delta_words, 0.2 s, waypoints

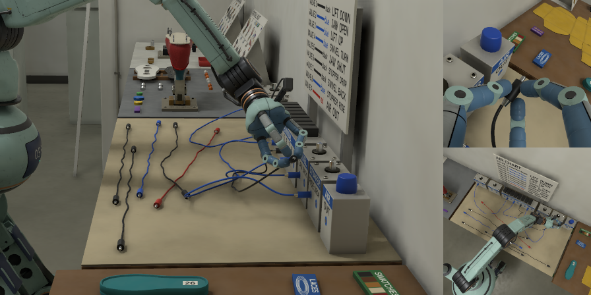R 141 410 1382, 37 44 -82, -93 18 -33, 13, tips 0 -16 146, 12 6 144, -13 8 145. Base. Camera 1344, 1 28 96, 100 -2 0

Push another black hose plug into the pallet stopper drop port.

R right 27 down 11 away 22 ccw 1 tipright 6 close 2t500502499i499500500m501498499 B500500500
